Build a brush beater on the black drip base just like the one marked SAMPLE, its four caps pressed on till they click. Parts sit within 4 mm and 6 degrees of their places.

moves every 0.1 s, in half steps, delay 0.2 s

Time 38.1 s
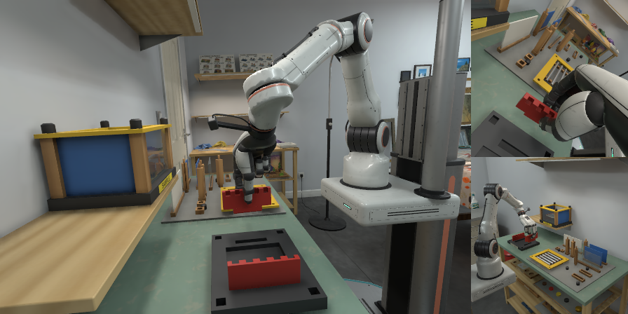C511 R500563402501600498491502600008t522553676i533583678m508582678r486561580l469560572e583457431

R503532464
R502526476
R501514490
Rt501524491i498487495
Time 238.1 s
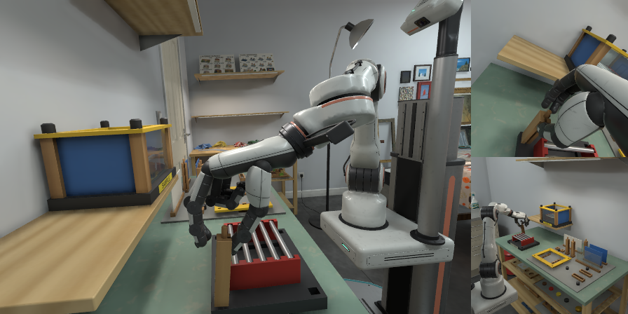C511 R487557339472596491406474524029t522542676i533592678m509592678r486557594l470555585e598488433

Rt497484502
R508508499
hold
Rt497483502
R508508501
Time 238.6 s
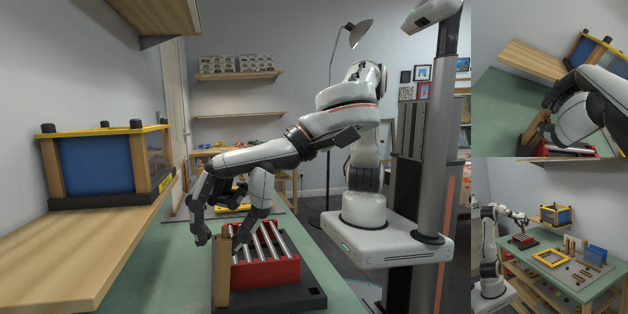C511 R487557339469595491407472525029t522542676i533592678m509592678r486557594l470555585e598488433

Rt497482502
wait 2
Rt497482502
R510508501500500504500t497481502
R512508501501500508500
R514508501501498510500
R514508499501498508500t496480502
R514508501501500508500
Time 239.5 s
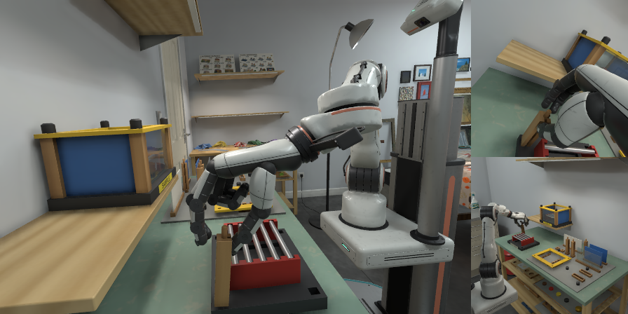C511 R487557339467594491408470525029t522541676i533592678m509592678r486557594l470555585e599488433

R514508501501500508500
R514510501501500508500
R514510501501500508500t496479502
R514510501501500508500
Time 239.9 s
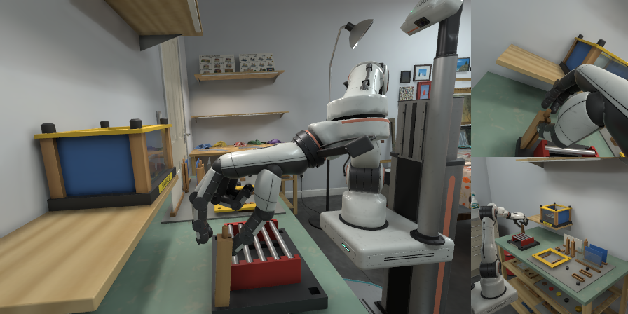C511 R488556339461592491410464525029t522542676i533592678m509592678r486557594l470555585e600487434

R514510501501498508500t495478502
R514506501499498508500t498491501
R506494502499500508500t502513499
Rt503517498
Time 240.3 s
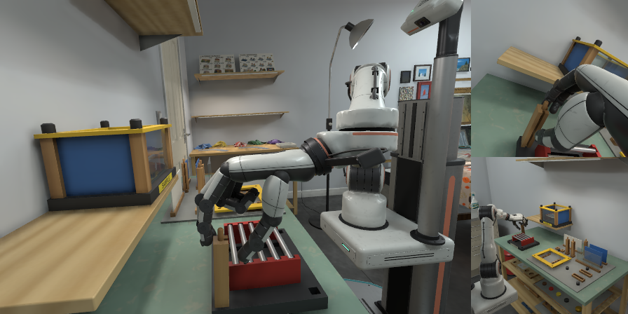C511 R490558338456589491412459524049t518522678i533593678m509592678r486557594l470555585e601487434

R500500502t502513498
Rt501506499
hold
hold
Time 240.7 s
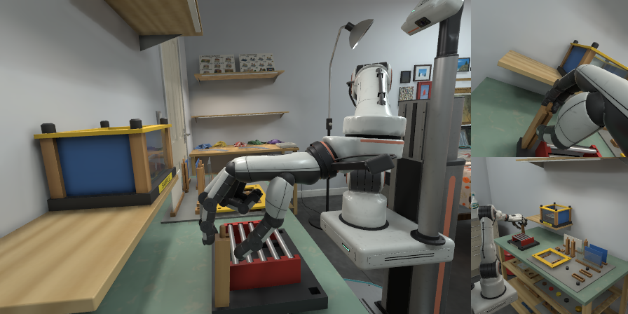C511 R490557339453588490413456524032t521539676i533593678m509592678r486557594l470555585e601487434

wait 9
R498498502
R496498502
R496500502
R496498502
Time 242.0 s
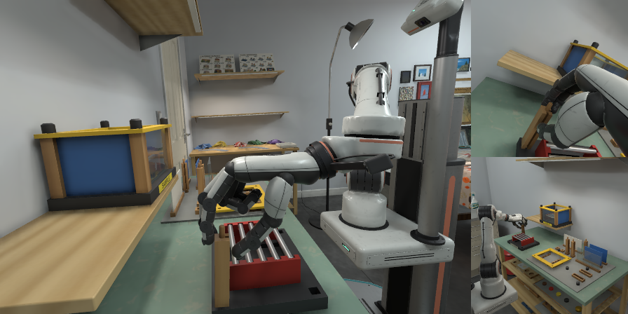C511 R489557339453588490413457524031t521540676i533593678m509592678r486557594l470555585e601487434

R496498502
R496498502
R496498502
R496496502
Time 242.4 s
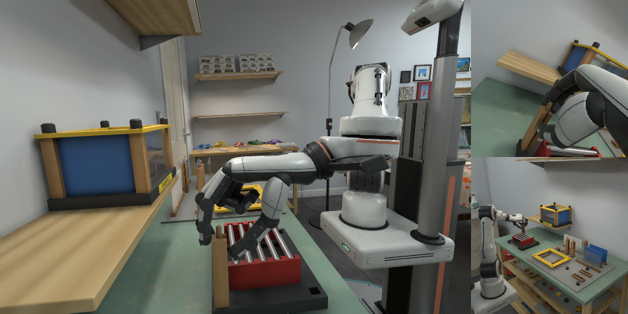C511 R488557339453588491413457524031t521540676i533593678m509592678r486557594l470555585e601487433

R496498502
hold
R498498502
hold
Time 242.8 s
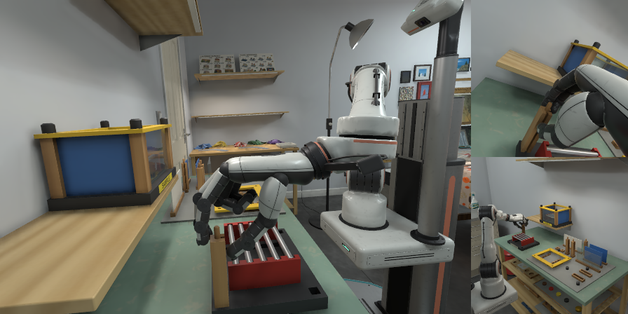C511 R487557339453588491413457524031t521540676i533593678m509592678r486557594l470555585e600487433

hold
R504488502
R504476502
R504462502
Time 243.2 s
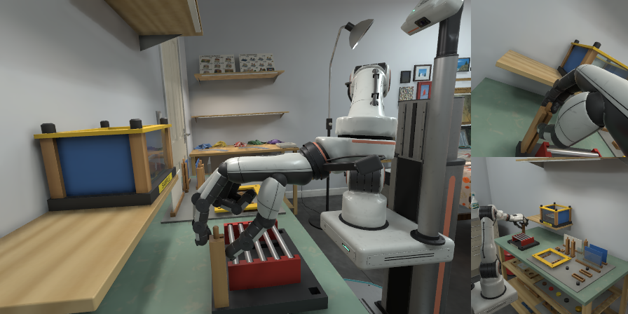C511 R487557339453588490413457524031t521540676i533593678m509592678r486557594l470555585e600487433

R502454502
R502446502
R500442504
R501444518502496494500
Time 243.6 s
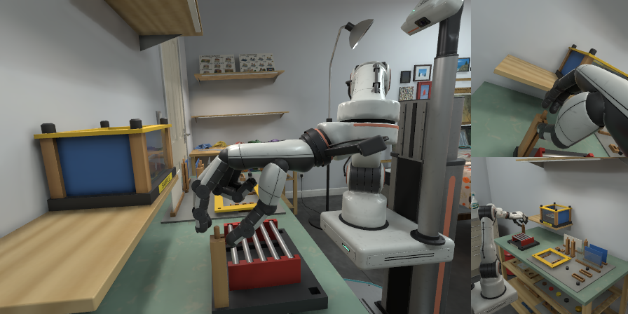C511 R488550339453588490413457524031t521540676i533593678m509592678r486557594l470555585e601487435

R503452534503494488500
R504462548505492482500
R504474554506490479500
R502480556506490477500
